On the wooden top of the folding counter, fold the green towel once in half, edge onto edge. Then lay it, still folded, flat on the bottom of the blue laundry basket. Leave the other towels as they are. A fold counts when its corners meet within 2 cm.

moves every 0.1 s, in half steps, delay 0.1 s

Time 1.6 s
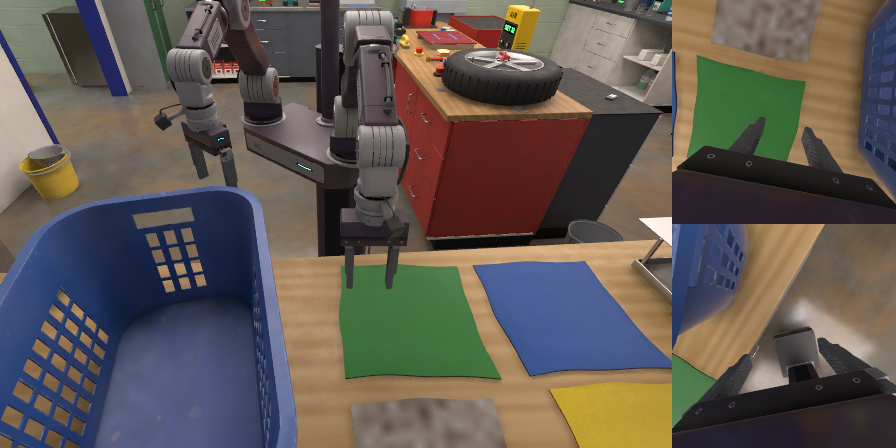C539 R428621433500600500424500565110e435536494 L515631363500599490400500500062e513538430

hold
hold
hold
L499496506
hold
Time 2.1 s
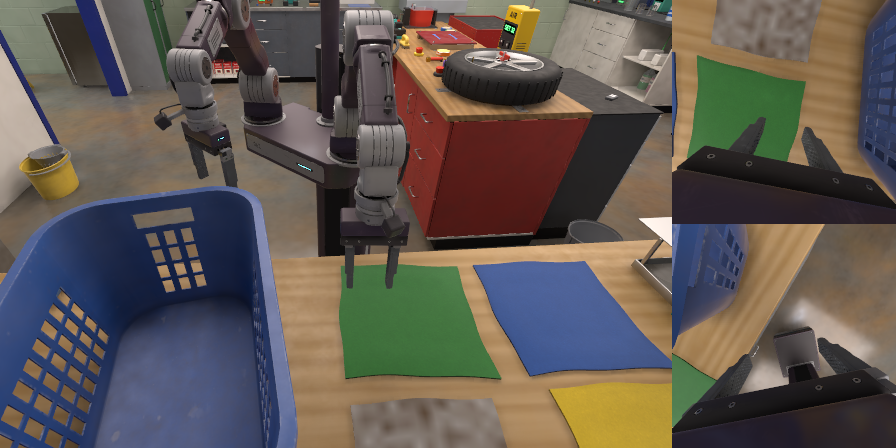C539 R428621433500600500424500565110e435536494 L515631364500599490400500500062e513538430

hold
hold
L500500502
L496514498
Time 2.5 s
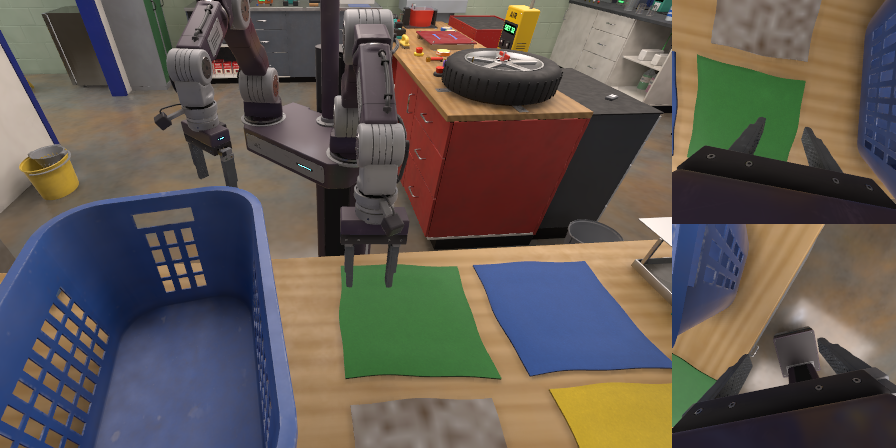C539 R428621433500600500424500565110e435536494 L515631364500599490400500500062e513538430

L492532495500500498500
L483556489500500496500
L477576484500500496500
L472590480500500496500
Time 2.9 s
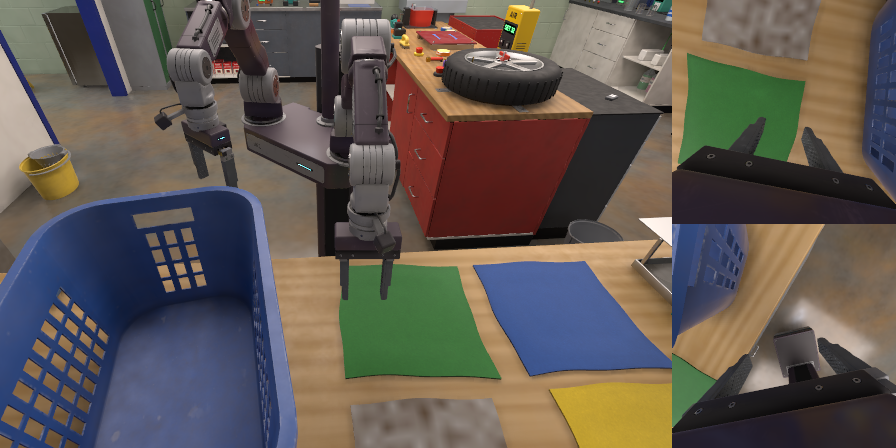C539 R428621433500600500424500565110e435536494 L512640362502599490400502500062e512541427

L472592480500500496500
L477582484498500496500
L481566488498500496500
L487546493
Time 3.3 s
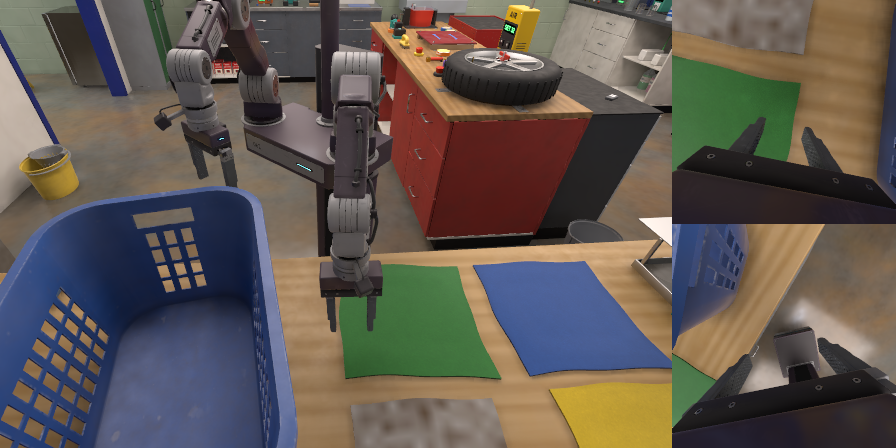C539 R428621433500600500424500565110e435535494 L507660357505599490400505500062e507554415

L492532497
L498524500
L500520502
L500520502
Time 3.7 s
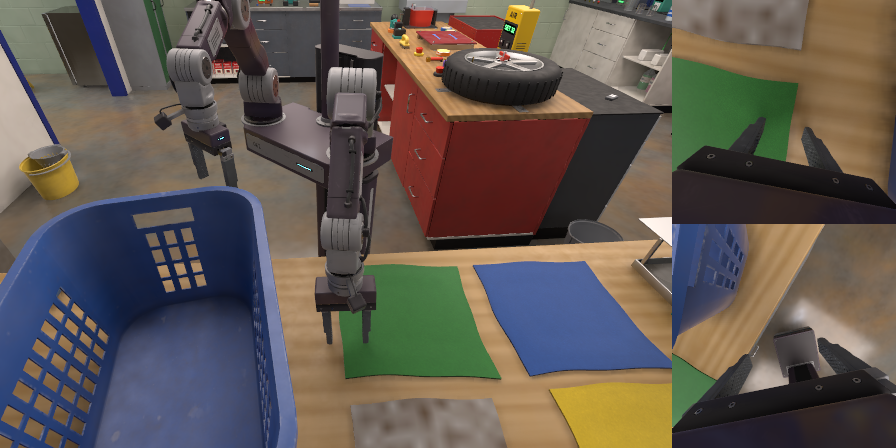C539 R428621433500600500424500565110e435535494 L506666356506599490400506500062e506558413

L500518502
L500510502
hold
hold
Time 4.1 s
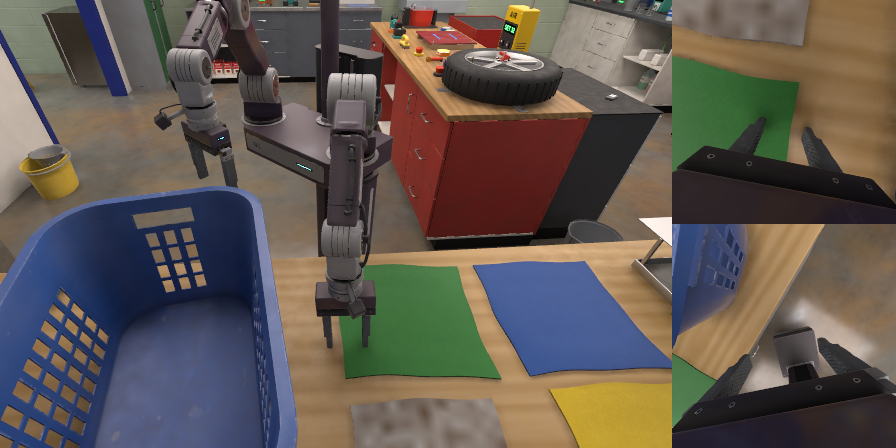C539 R428621433500600500424500565110e435536494 L506669356506599490400506500062e506560412

hold
L504502502500500498490
L508502503500500498481
L512502503500500496500
L514500501499500494486
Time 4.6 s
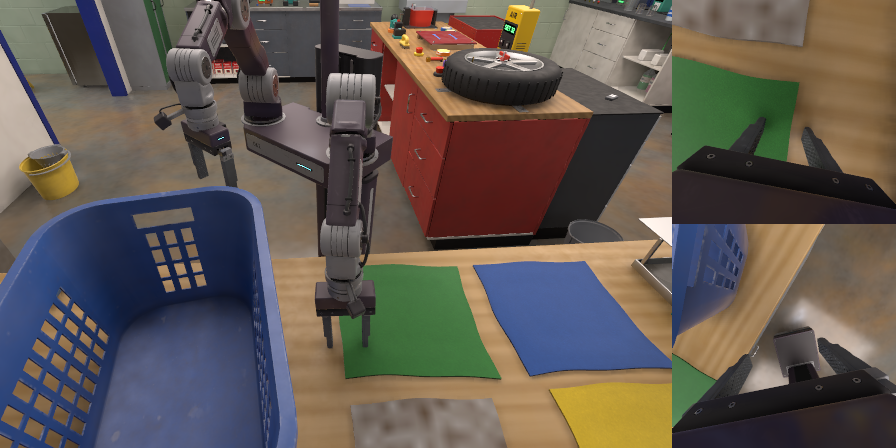C539 R428621433500600500424500565110e435536494 L507669356507599490400507500043e506560412

L514502501499500494500
L512502501499500494490
L514502503499500492500
L514502503499500492490
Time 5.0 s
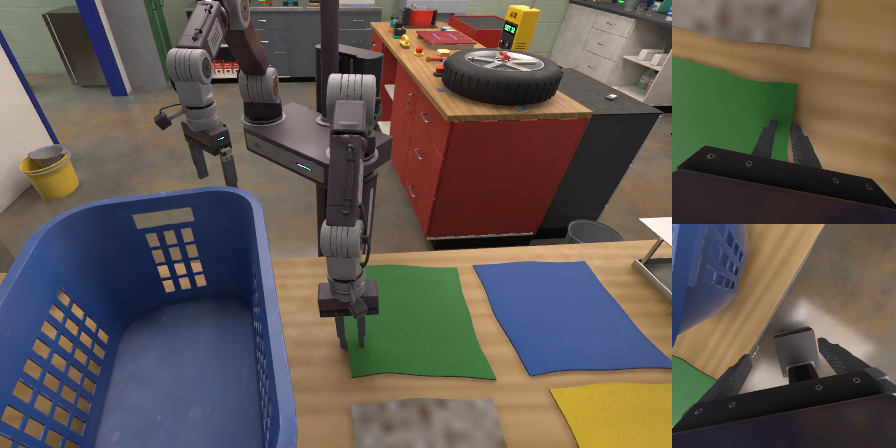C539 R428621433500600500424500565110e435536494 L509669356510599490401510500027e506560412

L514502503500500498490
L512500503500500504491
L510500503499500508500
L508500503499500510493
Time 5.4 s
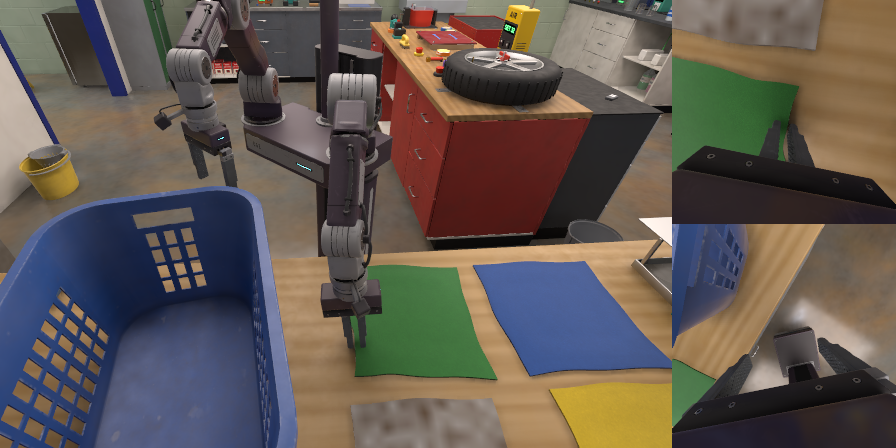C539 R428621433500600500424500565110e435536494 L511668356511599489401511500014e508560412

L508500503501500510493
L508504503501500510495
L508504503501500510495
L510504503501500510495
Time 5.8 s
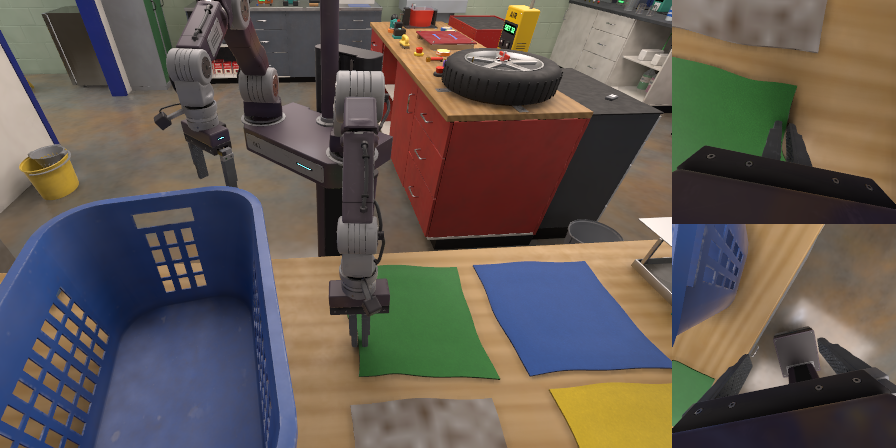C539 R428621433500600500424500565110e435536494 L512668356505599489400505500010e510559413

hold
L504506506
L502506506502500502500
hold
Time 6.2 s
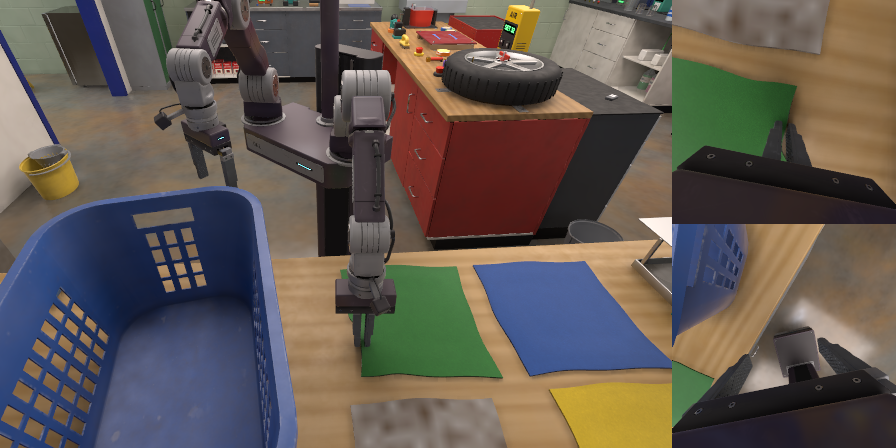C539 R428621433500600500424500565110e435536494 L513667356501599489400501500009e512559413

L502506504
hold
hold
L502500504
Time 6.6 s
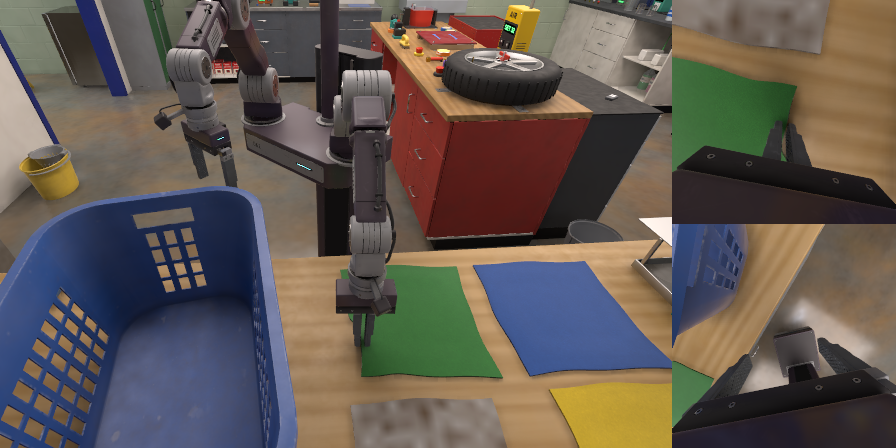C539 R428621433500600500424500565110e435536494 L513667356500599489400500500009e512559413

L502492504
L500488504
L501486506
L497480506500500498500
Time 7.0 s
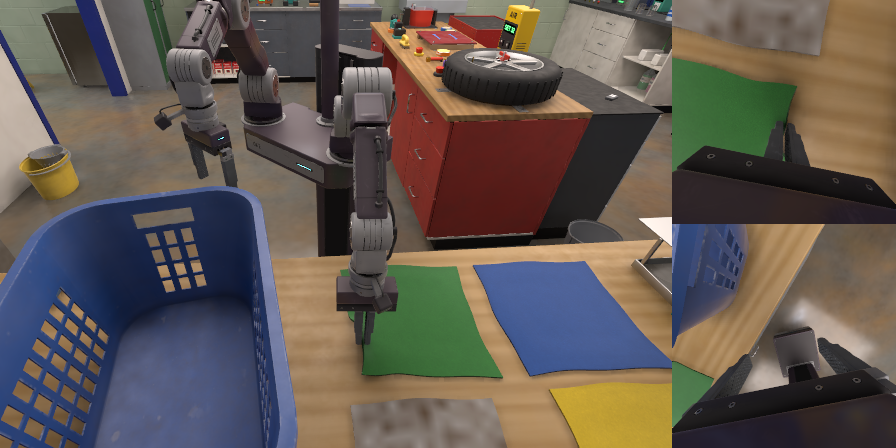C539 R428621433500600500424500565110e435536494 L514665356500599489400500500006e512558413

L493472507500500496500
L489466509499500494490
L489462509499498492500
L491462507501498492500
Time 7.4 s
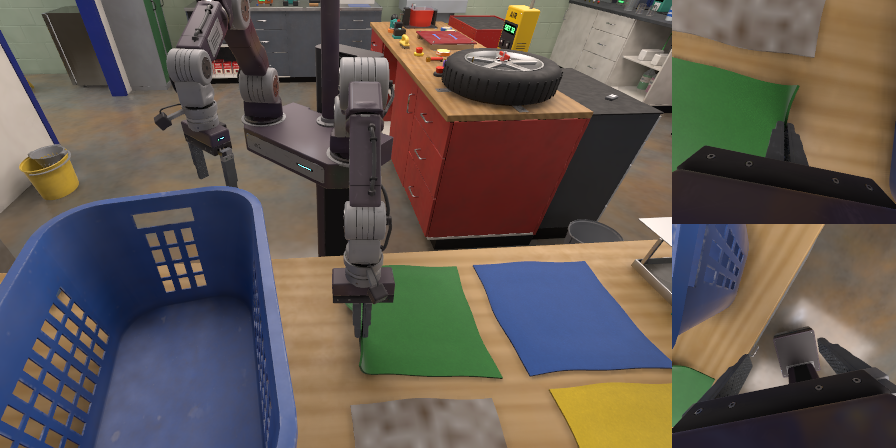C539 R428621433500600500424500565110e435536494 L512659357503599489400503500004e511554416

L493468507501498492500
L494482504
hold
hold
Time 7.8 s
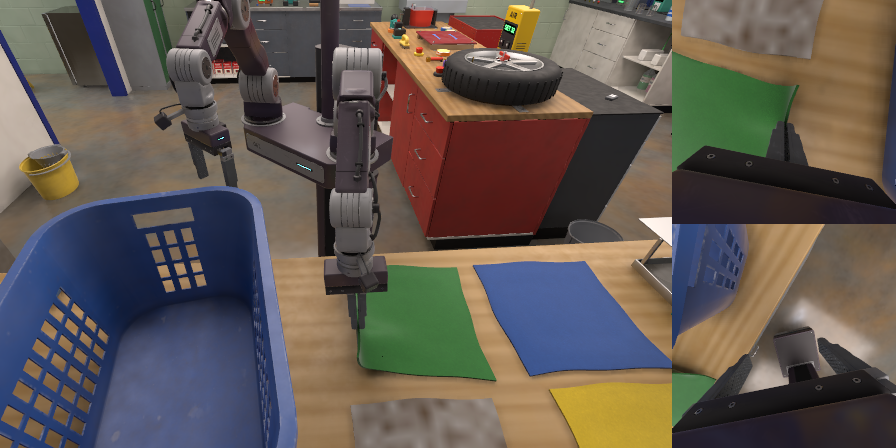C539 R428621433500600500424500565110e435536494 L511654358508599489400508499003e508551418

hold
hold
L517480507502498498500
L537462509504494496500
L557444511505490494500
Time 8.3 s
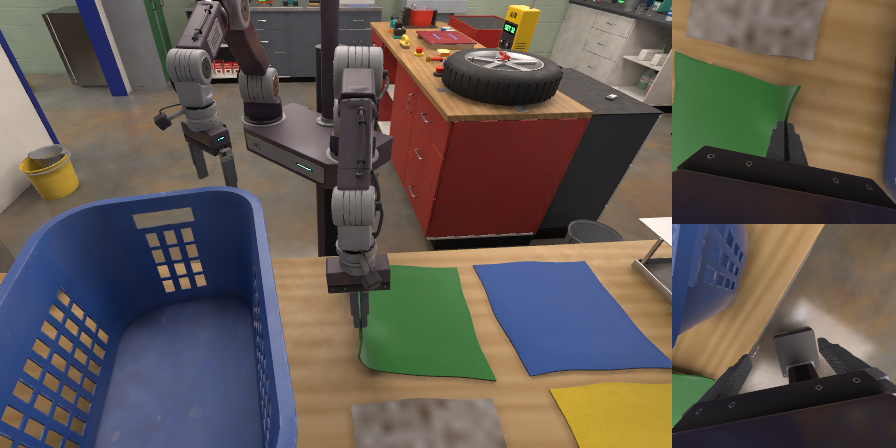C539 R428621433500600500424500565110e435536494 L514651358509599491400509497003e510549419

L569434512507488489500
L575428514507488491500
L579430513508488495500
L587440513504490498500
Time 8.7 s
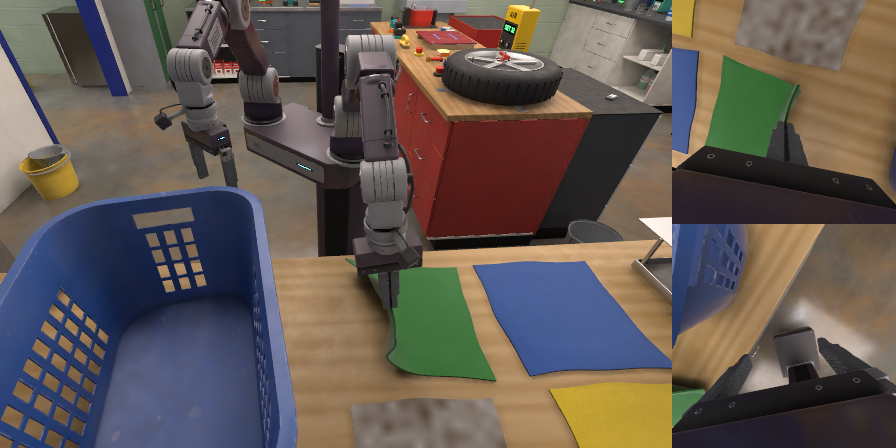C539 R428621433500600500424500565110e435536494 L528638360514599496401513490003e514546422

L593454512500494500500
L601470512496500502500
L607486509492504501500
L605508505490506501500
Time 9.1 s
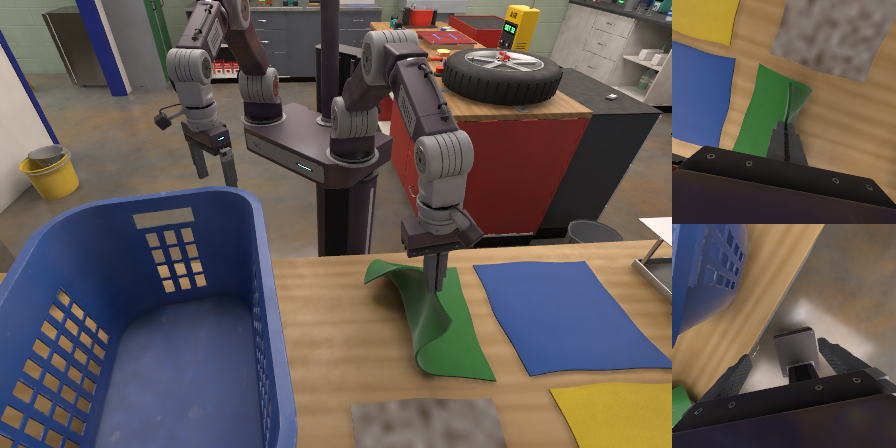C539 R428621433500600500424500565110e435536494 L551630362512599494401511488003e526545425

L598530500488508501500
L582558493488508503500
L563580489488506505500
L547584486490506505500
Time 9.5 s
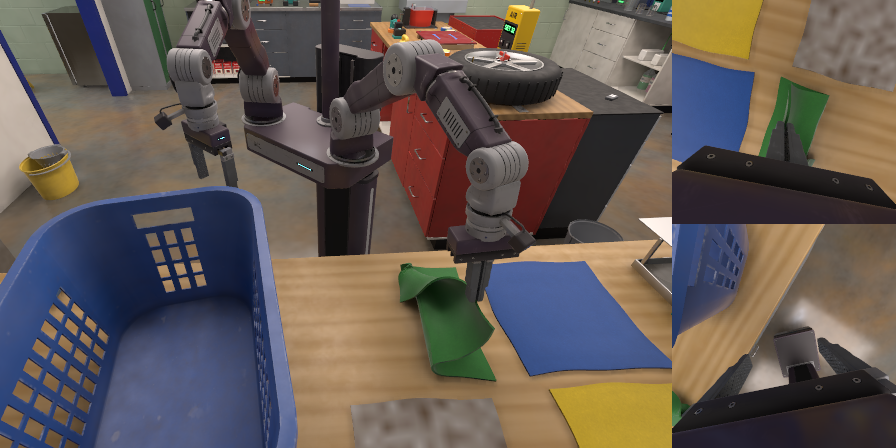C539 R428621433500600500424500565110e435536494 L567639360508599488401508493003e534549424

L535578485492506505500
L523568484493506507500
L513562485493504507500
L509554487495504506500
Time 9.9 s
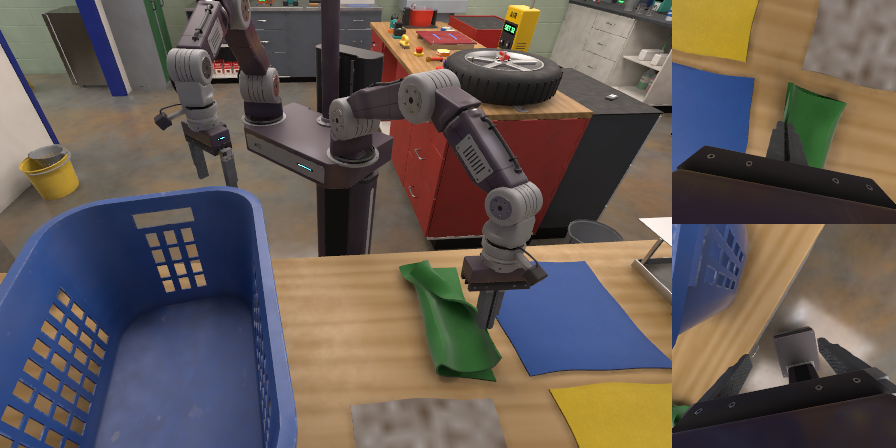C539 R428621433500600500424500565110e435535494 L575657356502598482400502497003e544563419

L505544490497504506500
L501526494
hold
hold
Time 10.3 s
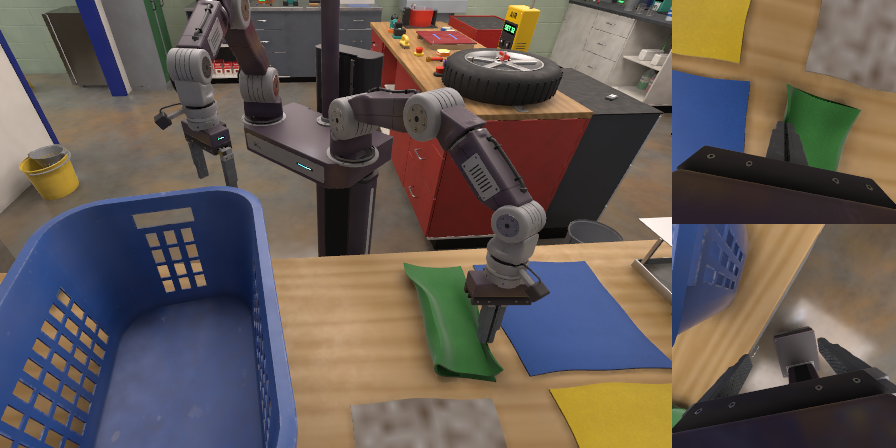C539 R428620433500600500424500565110e435535494 L576662355499598480400499499003e546569418

hold
hold
hold
hold
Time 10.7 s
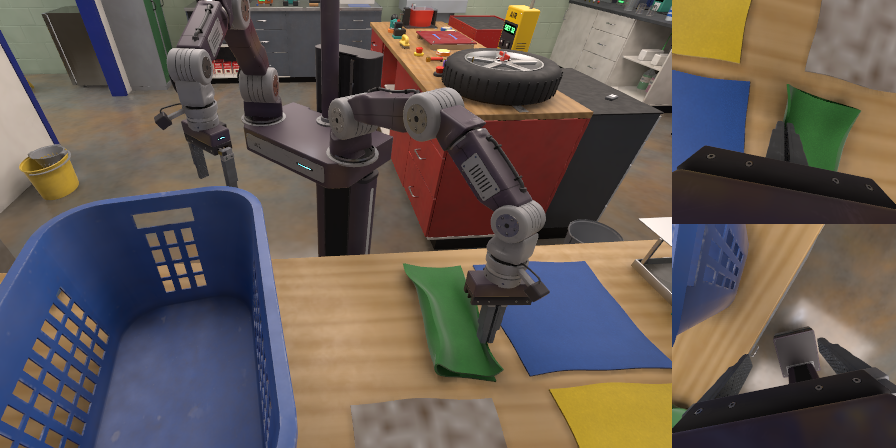C539 R428621433500600500424500565110e435536494 L576662355499598480400499499003e546569418

hold
hold
hold
hold
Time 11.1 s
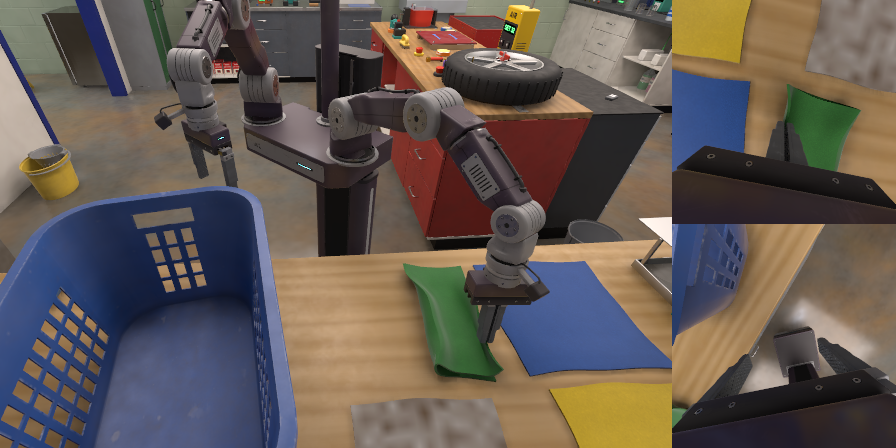C539 R428621433500600500424500565110e435536494 L576662355499598480400499499003e546569418

hold
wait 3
L490500503499500510500
L484494505496502522500
L479492508493500533500
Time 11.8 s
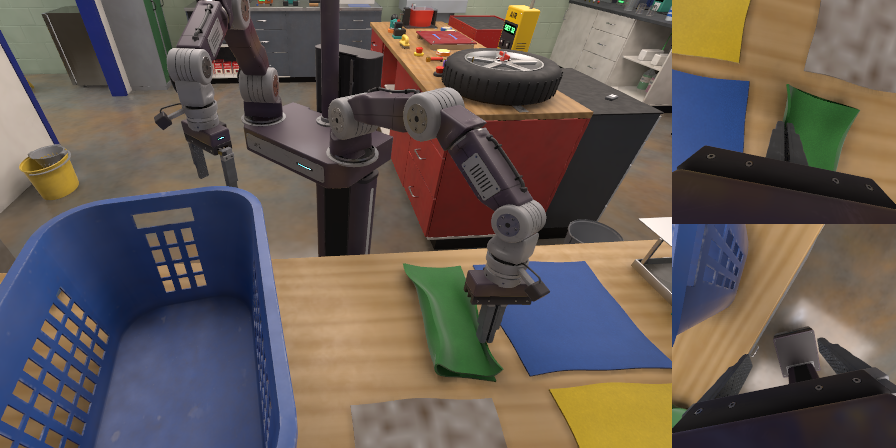C539 R428621433500600500424500565110e435536494 L575661355495598480400495499003e548569419

L477492508491500537500
L477496508491498535500
L481500508493496531500
L487500507496498518500
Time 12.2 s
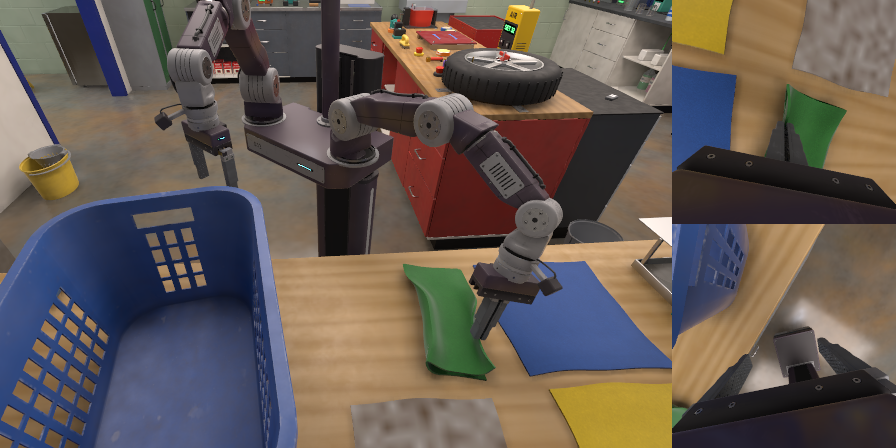C539 R428621433500600500424500565110e435536494 L571661356475594475403474499003e553573421

hold
L496498502
hold
hold
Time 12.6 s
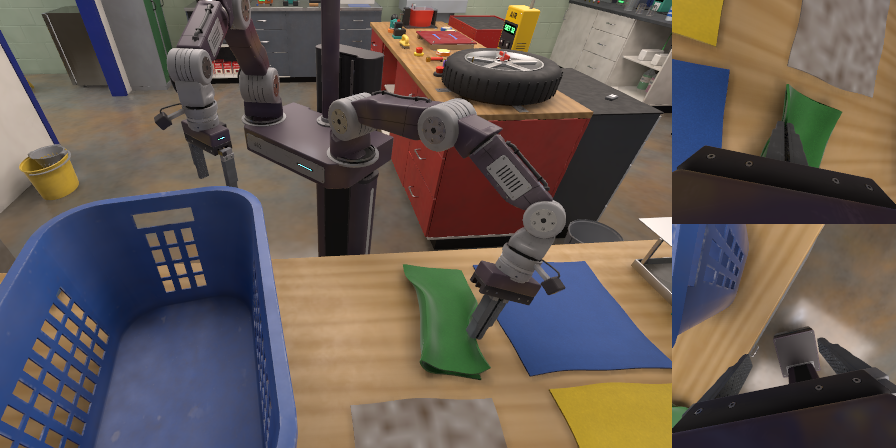C539 R428621433500600500424500565110e435536494 L570661356468591473406466499003e555575421

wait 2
L500500504498500502517
hold
L502496502498500500521
L508484501498498500500
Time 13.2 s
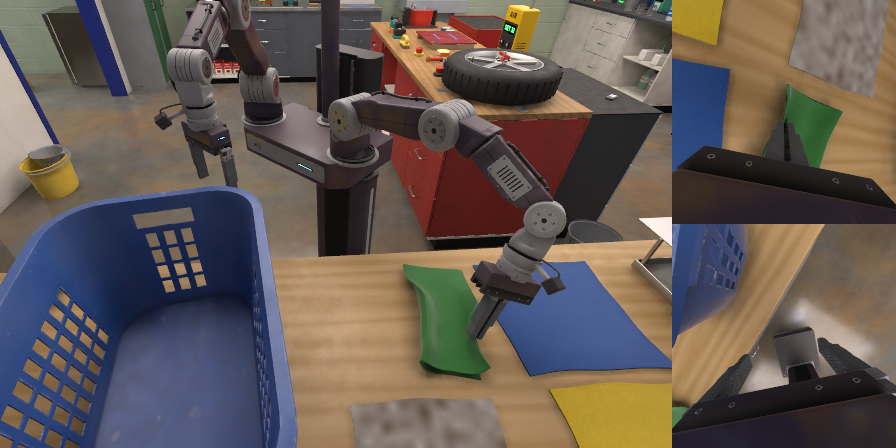C539 R428621433500600500424500565110e435536494 L570661356467590472406466499024e555575422

L516470503496498500507
L514452503496498498500
L506440505498498500508
L497430512502492502500
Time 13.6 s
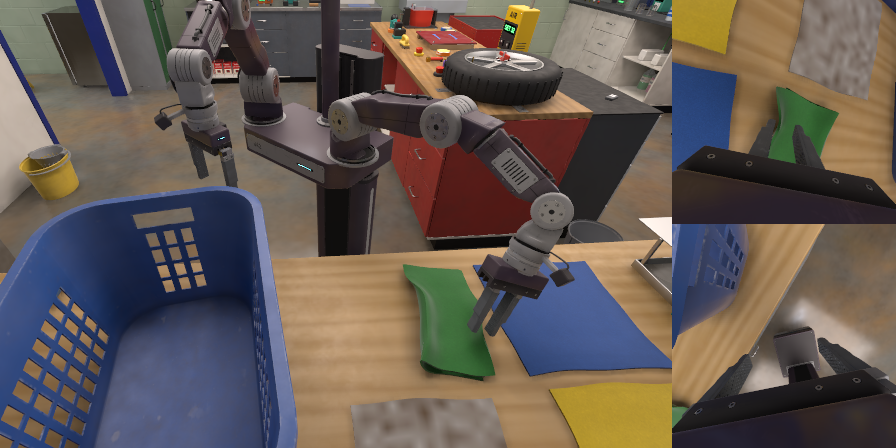C539 R428621433500600500424500565110e435536494 L573654356468590470406466498039e555571424

L490428519508484503504
L486444529514476505500
L487464537518468504503
L487480539521464506500
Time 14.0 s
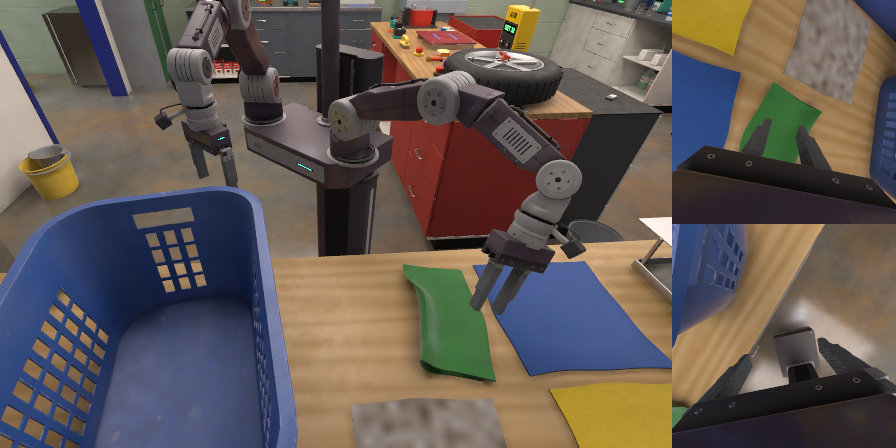C539 R428621433500600500424500565110e435536494 L572641361470591472408465483046e552559427

L487486539521464506500
L489490539521464506500
L491492539521464506505
L489492537519464506500
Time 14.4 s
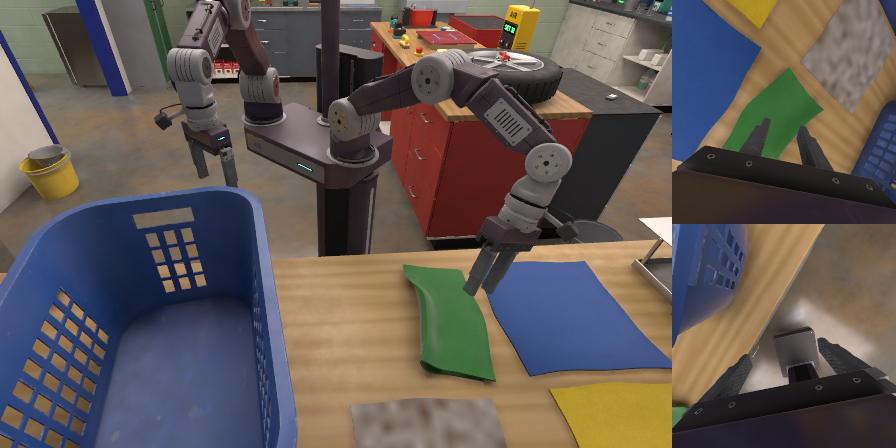C539 R428621433500600500424500565110e435536494 L569639368473594478418466453051e549552430

L489492537519464506500
L491492537519464506500
L491492537521464506504
L491492537521464506500
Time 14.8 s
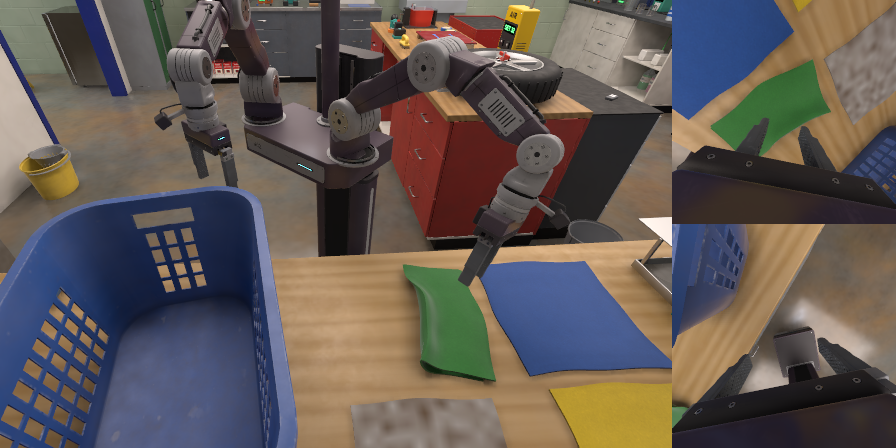C539 R428621433500600500424500565110e435536494 L568637376474595484436471429055e547548433

L489492537521466506500
L489492537519464506500
L491492537519464506505
L489492537519464506500
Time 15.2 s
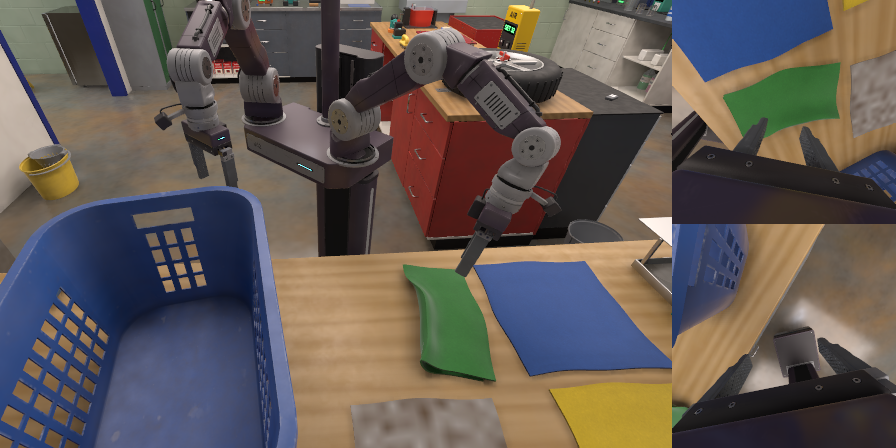C539 R428621433500600500424500565110e435536494 L566636383474596490459480411060e546545435

L489490537519464506500
L489492539521464506500
L489492539521466506504
L491492535516470505500
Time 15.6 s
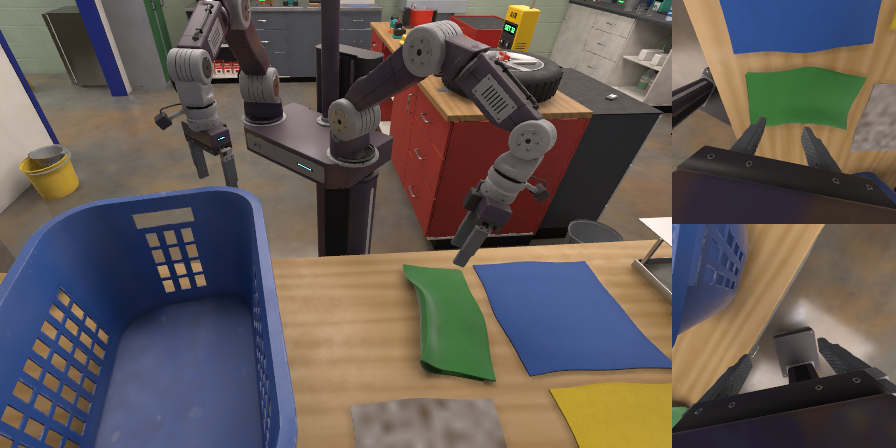C539 R428621433500600500424500565110e435536494 L564635390472596496482490402060e545543437

L492492529512474503500
L494494519508484503500
hold
hold
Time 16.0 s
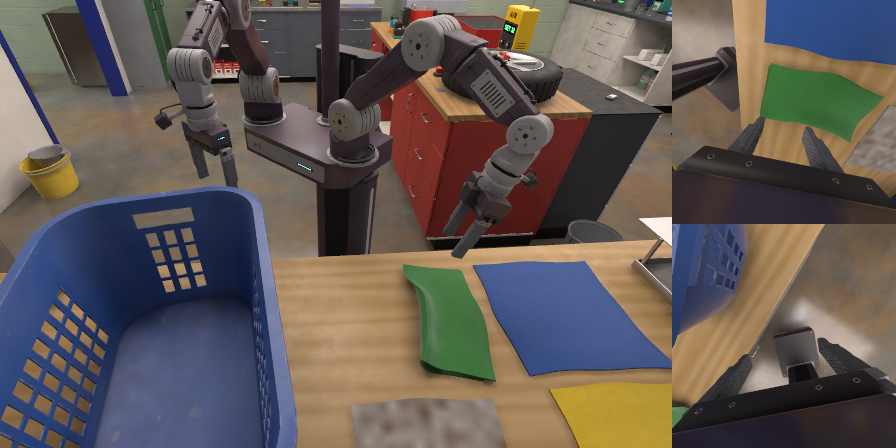C539 R428621433500600500424500565110e435536494 L563634396469595500501500400064e545542439

hold
hold
hold
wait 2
L495504486498500500495
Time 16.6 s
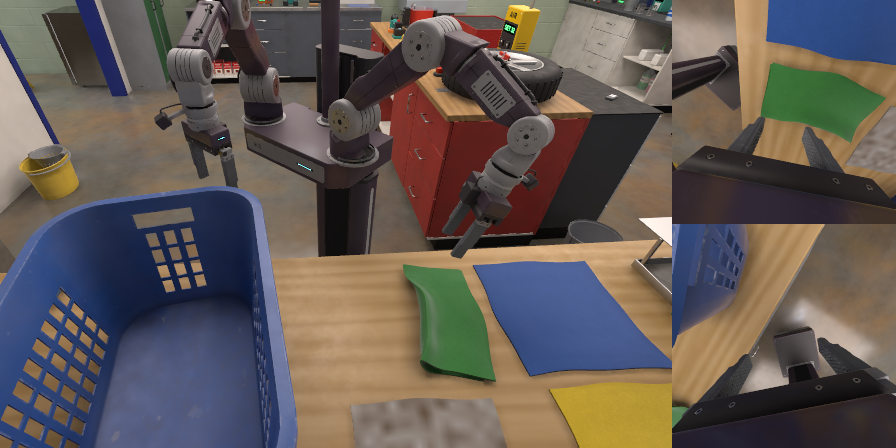C539 R428621433500600500424500565110e435536494 L563634396469595500501500400064e545542439

L491510467496498498482
L487516439494498499500
L483522419492496499477
L480526405490496499500
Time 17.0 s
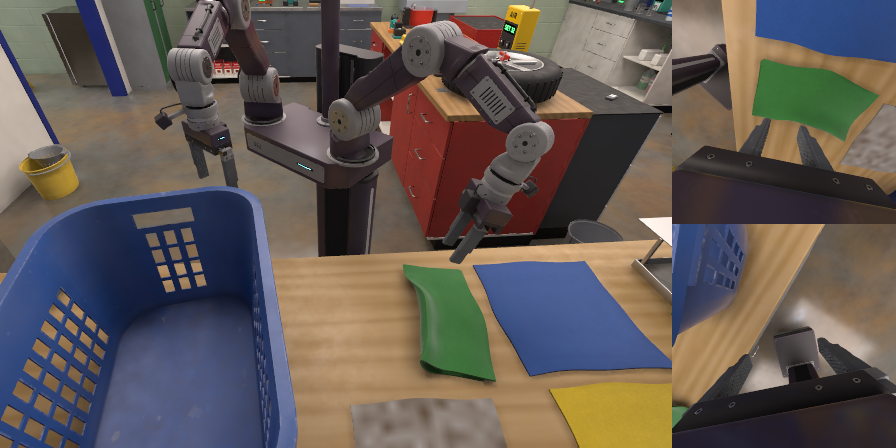C539 R428620433500600500424500565110e435536494 L561636389469595498501498400046e545545435

L478528400488496499486
L477530398488494499500
L479528397486494499482
L480528401486496499500
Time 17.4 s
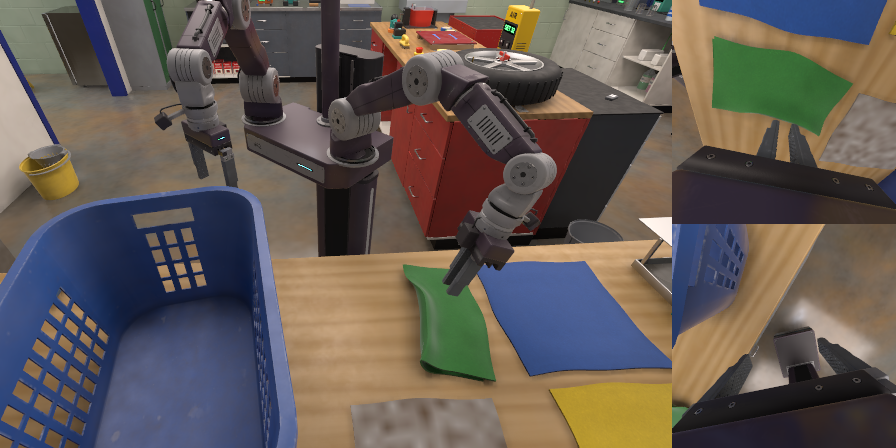C539 R428621433500600500424500565110e435535494 L556643365470595490505491401004e544559422

L480528407488496499500
L482532429490496499500
L482536455492496501500
L482540479
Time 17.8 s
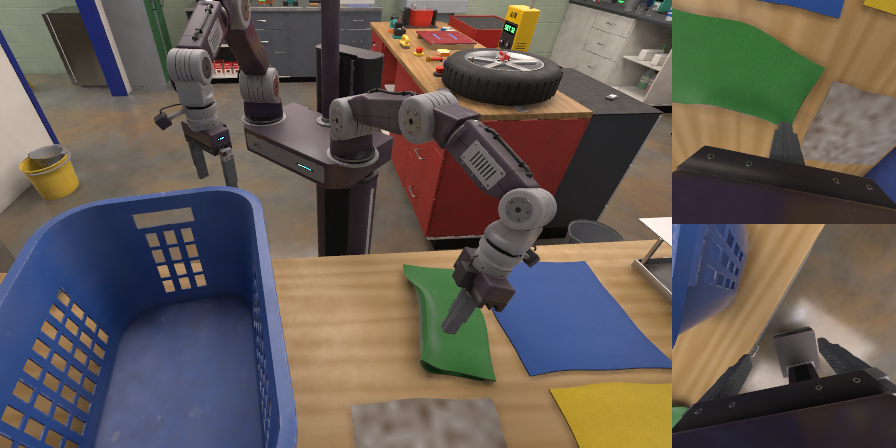C539 R428621433500600500424500565110e435535494 L552650348470594483507485401000e543573414

L484540497
L482530503
L480518506
L479512508
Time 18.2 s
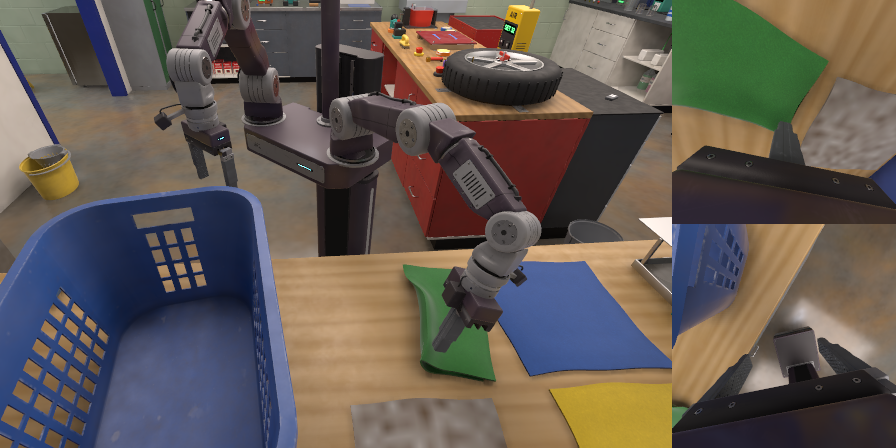C539 R428621433500600500424500565110e435535494 L549657346470594482508483402000e542574414

L479510508
L479510508
L477510508
L479512508
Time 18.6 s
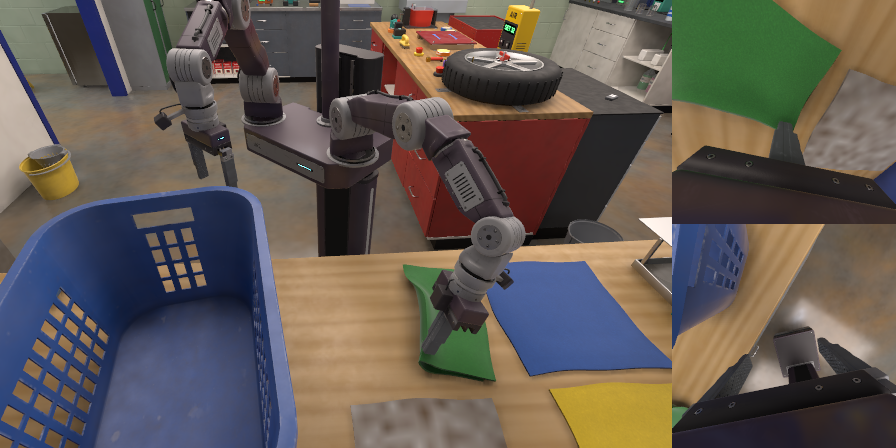C539 R428621433500600500424500565110e435536494 L544661347470594481508483402000e539570413

L481512508
L483514507
L486512505
L492492505
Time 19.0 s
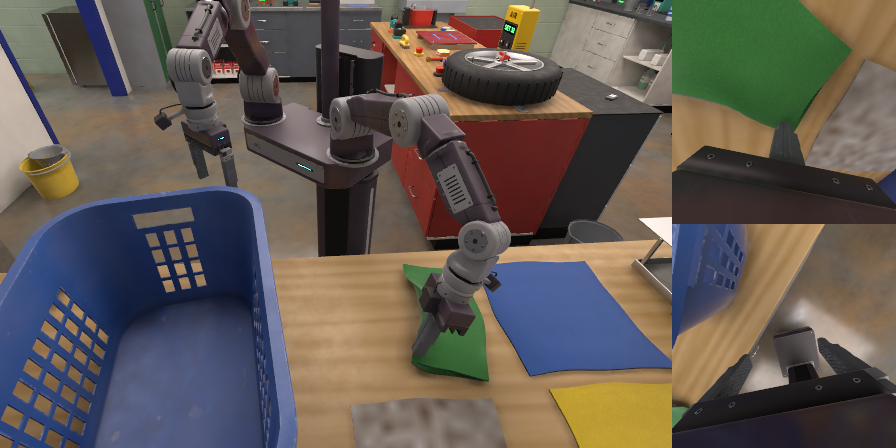C539 R428621433500600500424500565110e435536494 L540664348470594481508483402000e538570413

L496470504
L501450506
L503442514
L513446533504502498500
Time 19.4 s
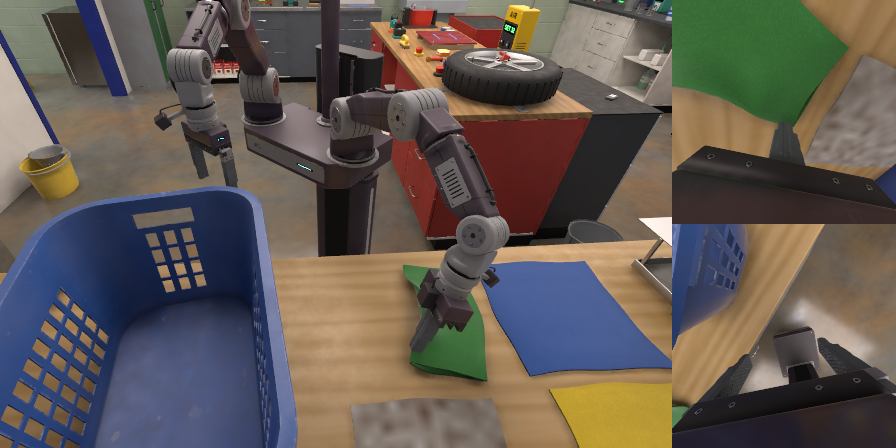C539 R428621433500600500424500565110e435536494 L539657349470594481508483402000e537564415

L523454554506502498523
L530460574508504497500
L535466587510504497532
L540468593512504497500
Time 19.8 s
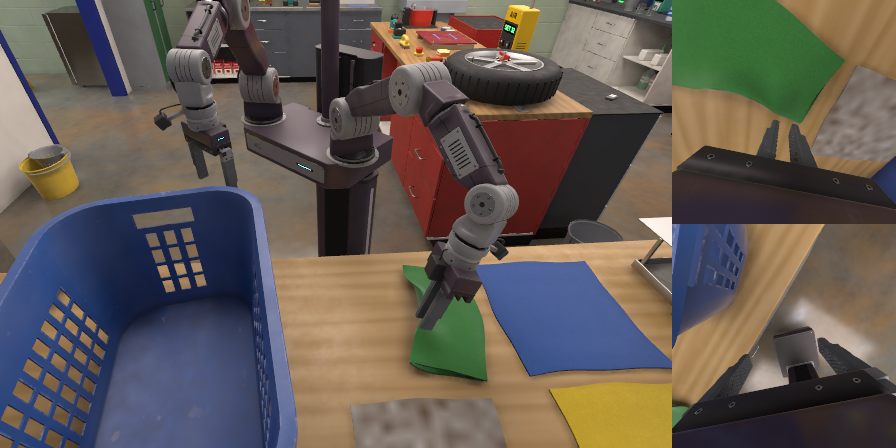C539 R428621433500600500424500565110e435536494 L544648361472595485506486401035e538553423

L540468595512504497513
L540468595512504497500
L538470595512504497511
L536472589512504497500
